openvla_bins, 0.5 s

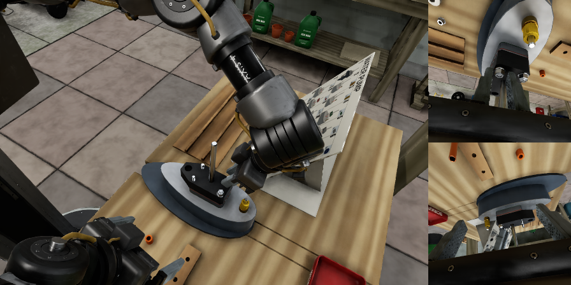R -110 175 465, 31 15 94, -80 -49 34, 110. L 36 79 611, -48 40 78, -40 70 -59, 22. Base. Camera 1468, 5 -63 -77

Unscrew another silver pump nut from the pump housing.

128 128 128 128 128 128 255 128 128 128 123 176 187 51 128 128 128
